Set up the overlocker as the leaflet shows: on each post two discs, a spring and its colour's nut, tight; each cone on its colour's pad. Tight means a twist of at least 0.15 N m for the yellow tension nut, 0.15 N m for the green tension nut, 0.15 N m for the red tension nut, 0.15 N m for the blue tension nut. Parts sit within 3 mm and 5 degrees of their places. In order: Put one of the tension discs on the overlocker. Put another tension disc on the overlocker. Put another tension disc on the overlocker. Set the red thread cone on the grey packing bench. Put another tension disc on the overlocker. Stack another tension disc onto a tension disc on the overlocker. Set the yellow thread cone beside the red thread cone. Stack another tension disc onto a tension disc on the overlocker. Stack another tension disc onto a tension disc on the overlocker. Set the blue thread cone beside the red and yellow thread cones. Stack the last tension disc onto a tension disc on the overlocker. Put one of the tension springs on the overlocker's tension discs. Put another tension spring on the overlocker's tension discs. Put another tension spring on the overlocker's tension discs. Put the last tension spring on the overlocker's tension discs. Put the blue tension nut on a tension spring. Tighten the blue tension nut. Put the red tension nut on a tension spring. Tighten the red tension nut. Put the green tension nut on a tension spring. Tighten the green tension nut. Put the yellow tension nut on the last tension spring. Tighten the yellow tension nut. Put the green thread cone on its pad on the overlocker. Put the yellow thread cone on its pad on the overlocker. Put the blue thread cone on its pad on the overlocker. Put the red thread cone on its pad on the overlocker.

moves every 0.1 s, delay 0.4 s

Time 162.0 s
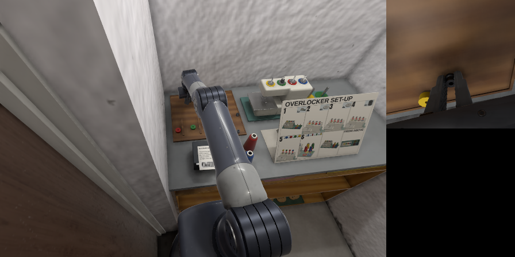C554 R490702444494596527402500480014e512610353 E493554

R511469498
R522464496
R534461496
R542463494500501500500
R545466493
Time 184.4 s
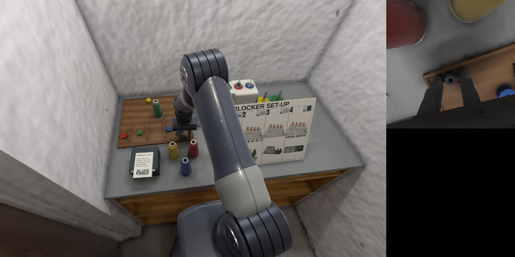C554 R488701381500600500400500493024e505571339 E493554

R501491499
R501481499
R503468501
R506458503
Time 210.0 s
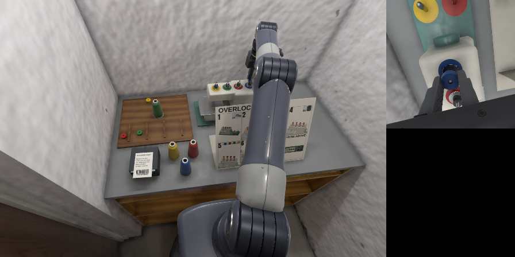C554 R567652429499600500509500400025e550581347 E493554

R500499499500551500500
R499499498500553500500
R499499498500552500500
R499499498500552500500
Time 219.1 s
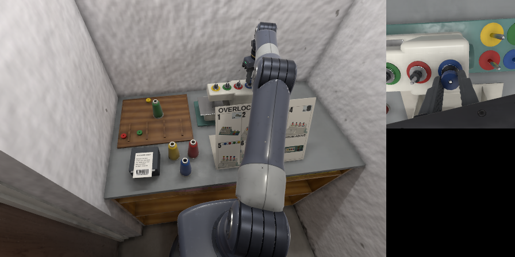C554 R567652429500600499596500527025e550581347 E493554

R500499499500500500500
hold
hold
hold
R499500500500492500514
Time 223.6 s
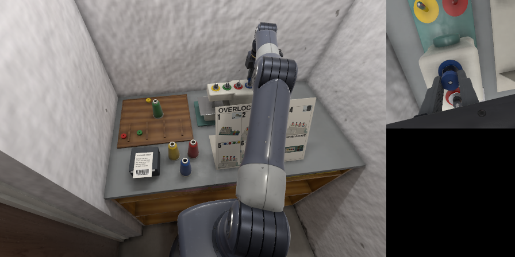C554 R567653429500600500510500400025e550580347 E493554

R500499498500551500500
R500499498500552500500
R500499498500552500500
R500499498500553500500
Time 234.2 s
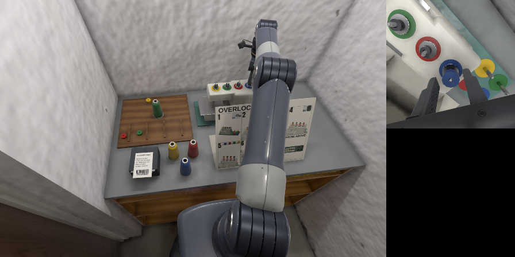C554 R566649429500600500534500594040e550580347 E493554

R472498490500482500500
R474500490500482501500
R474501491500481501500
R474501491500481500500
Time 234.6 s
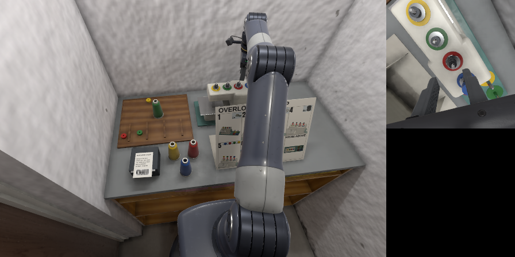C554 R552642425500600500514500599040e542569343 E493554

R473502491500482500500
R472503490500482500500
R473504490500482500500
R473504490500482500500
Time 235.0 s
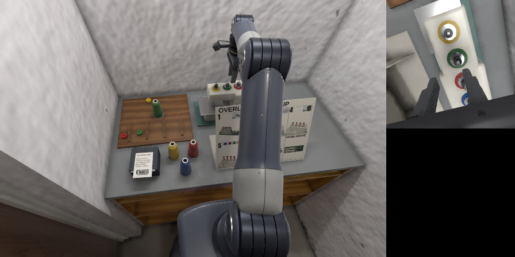C554 R540642421500600500486500599040e537563339 E493554

R474504491500482501500
R474504491500482501500
R474503491500482500500
R474503491500481500500
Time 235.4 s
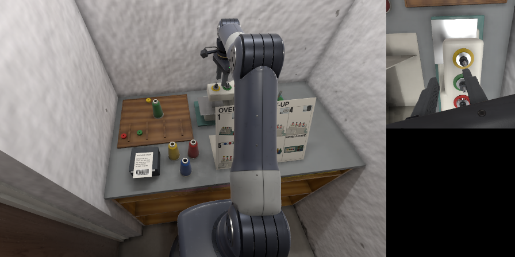C554 R528644417500600500459500591040e531560337 E493554

R473503491500481500500
R473504491500482500500
R474505491500482500500
R474505491500482501500
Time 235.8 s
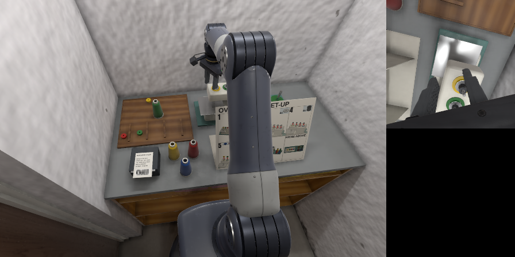C554 R516646414500600500435500576040e525558335 E493554

R474506491500482501500
R474506491500482500500
R473507491500482500500
R474506491500482500500
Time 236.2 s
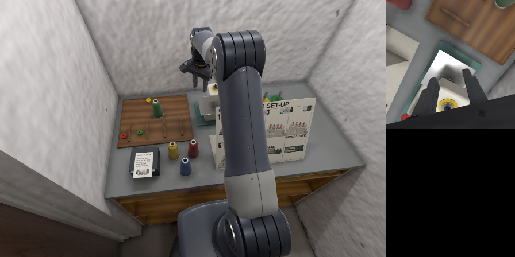C554 R504648410500600500416500555040e520557333 E493554

R474506490500482500500
R474506490500481500500
R475507491500482500500
R474507491500482501500
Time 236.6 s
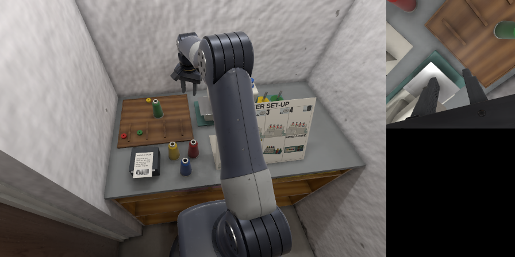C554 R492651406500600500404500529040e514558332 E493554

R474507491500481501500
R473507491500481500500
R473508491500482500500
R474508492500482500500
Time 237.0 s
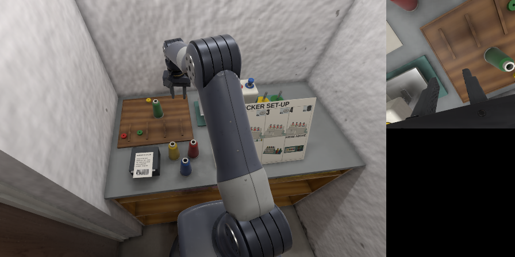C554 R481655403501600500400501501040e508559331 E493554

R476509492500482501500
R475509491500482501500
R475508491500482500500
R474508491500481500500
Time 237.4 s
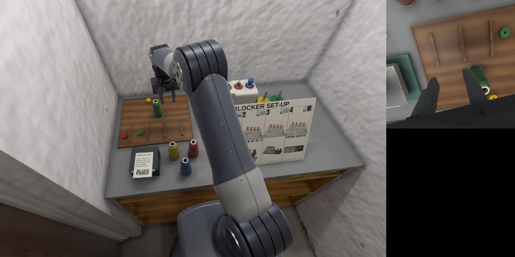C554 R468658399500600500404500473040e501562331 E493554

R475508492500482500500
R475508492500482501500
R476509491500482501500
R477510491500482500500
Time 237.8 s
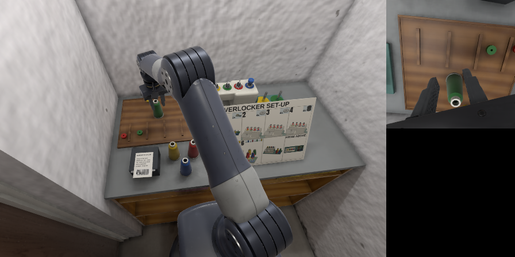C554 R457663395500600499415500447040e495566331 E493554

R476510491501482500500
R476510492501482501500
R476509492500482501500
R476511492500482500500
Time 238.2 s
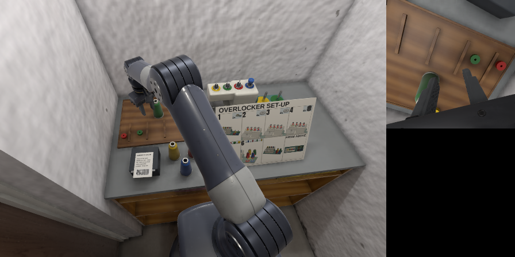C554 R445667392500600499434500425040e489571330 E493554

R476512492500481500500
R477513492500481500500
R477513492500482501500
R477515492500482501500
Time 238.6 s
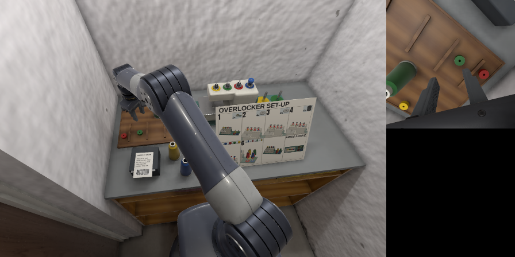C554 R433672388500600500460500408040e480578329 E493554

R477517491500482500500
R475523491500484500500
R475528491500487500500
R485525494501493501500
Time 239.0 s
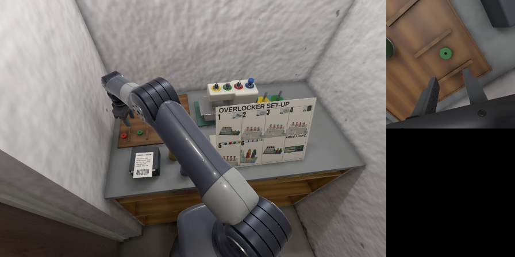C554 R423678385500600500484500401040e476585328 E493554

R494519497501498501500
R500510499
hold
hold
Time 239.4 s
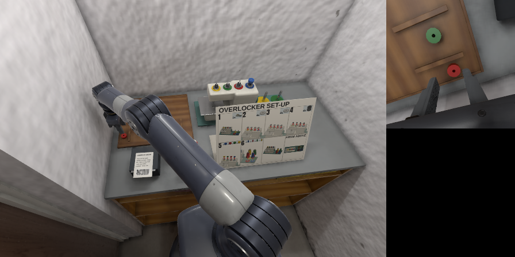C554 R413688382501600499509499400040e469599327 E493554

hold
hold
hold
R502498499
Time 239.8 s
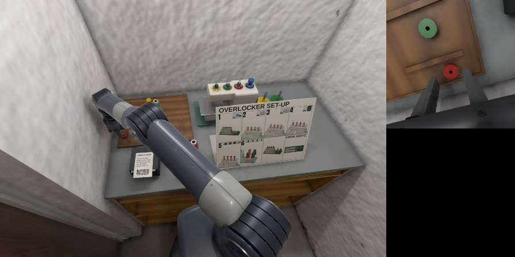C554 R411694381500600500511500401040e468604327 E493554

hold
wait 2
R501504500
R502510500
R502515500
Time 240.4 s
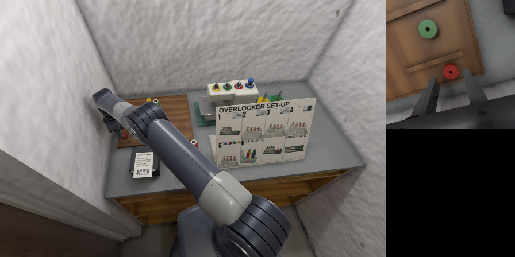C554 R411694381500600500510500401040e468603327 E493554

R501516500
R501513499
R501508499
R500503499
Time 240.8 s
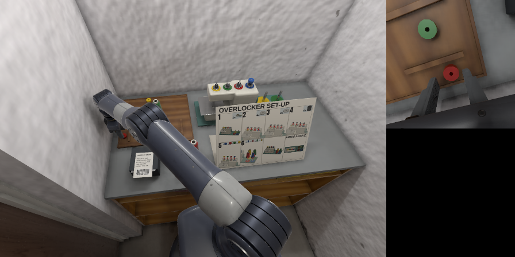C554 R411696381500600500510500401040e468605327 E493554

hold
hold
R502499499500500500460
hold
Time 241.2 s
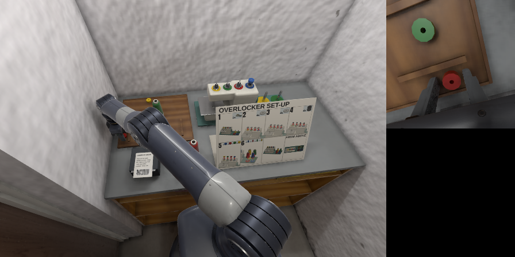C554 R411702381500600500510500401040e468610327 E493554

hold
hold
hold
hold
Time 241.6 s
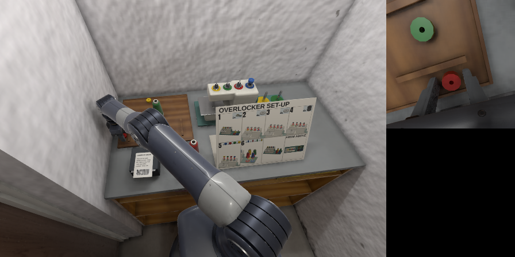C554 R411702381500600500510500401037e468610327 E493554

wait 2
R501490500
R503481501
R512472503500499500500
R523467506500497500500
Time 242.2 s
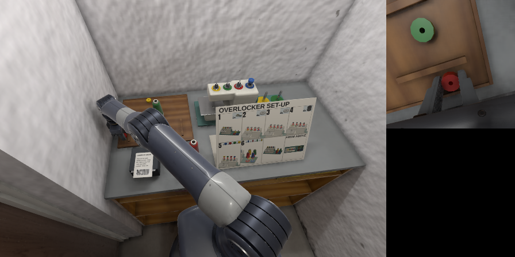C554 R411702381500600500510500401026e468610327 E493554

R534465510500495500500
R540468513500493500500
R543470513500491500500
R546471513500490500500
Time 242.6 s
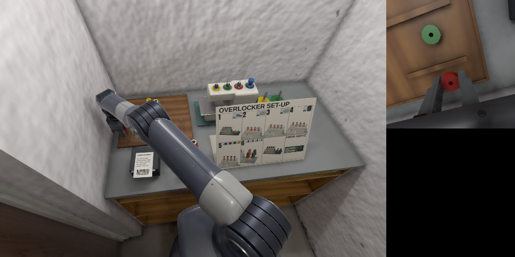C554 R415694383500600500512500401026e469603328 E493554

R546473514500491499500
R545476515499491499500
R547476515499490500500
R549476515500490500500
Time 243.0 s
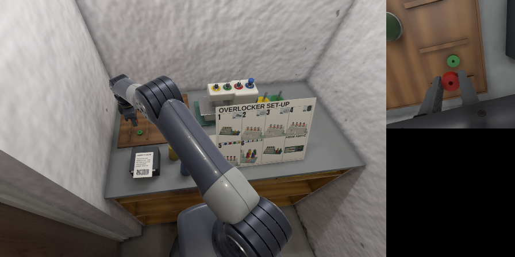C554 R432680388500600500523500403026e479584330 E493554

R548477514501491500500
R547478513500491500500
R549478513500490499500
R551479513500490499500
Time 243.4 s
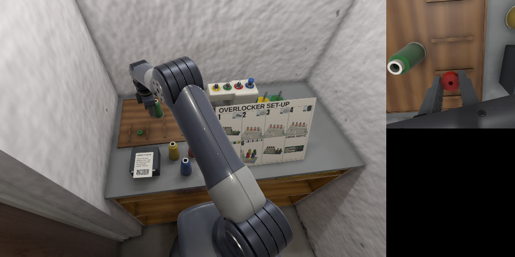C554 R452670395500600499537500407026e490572332 E493554

R550479514500491500500
R549479515500491500500
R549480515500491500500
R549482514500491500500
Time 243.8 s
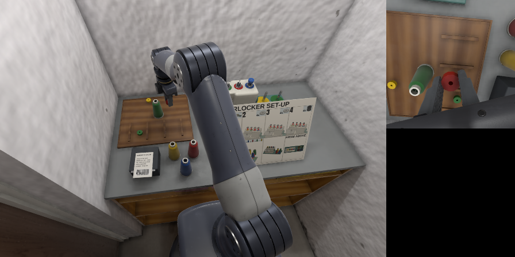C554 R473660402500600500551500414026e502564333 E493554

R550483515500490500500
R550483515501490499500
R550483514500491499500
R550483514500491500500
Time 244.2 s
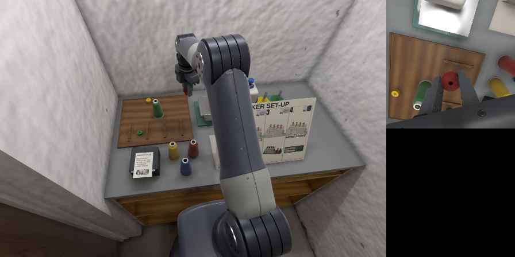C554 R495652409500600500563500422026e514560334 E493554

R549486515500490500500
R550488515500490500500
R550491515501491500500
R551495515501491500500
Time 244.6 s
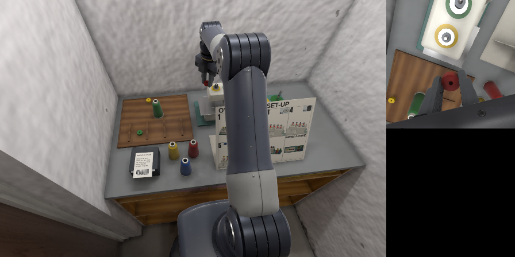C554 R516644416500600500573500432026e524559336 E493554

R547503514500493499500
R541511513500496499500
R525515508500498500500
R510515502
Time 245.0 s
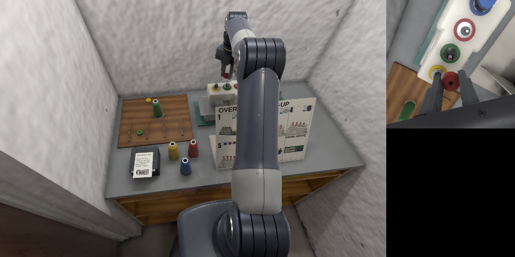C554 R538640423500600500583500444026e535564340 E493554

R501509499
hold
hold
hold
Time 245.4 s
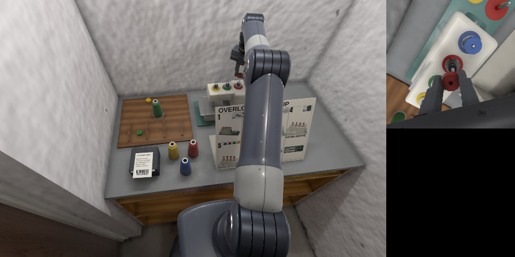C554 R552645428500600499586500449026e543574345 E493554

R500500499
hold
R500500499
R499500499
hold
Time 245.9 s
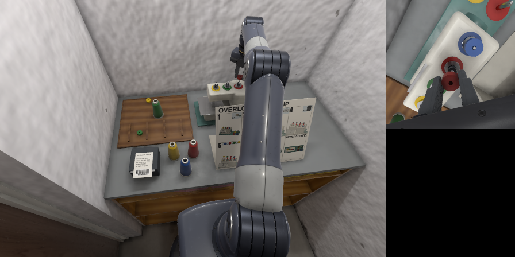C554 R553647428500600500586500449026e543574345 E493554

hold
hold
R501500499
R501501498
R502502498
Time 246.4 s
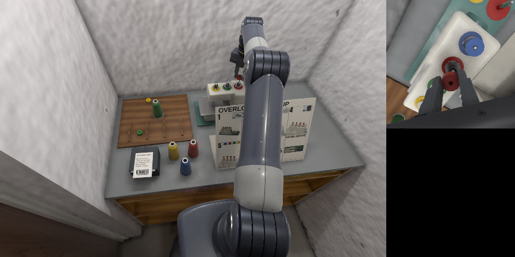C554 R552647428500600500586500449026e543574345 E493554

R502503498
R502503498
R501501498
hold
R500499499
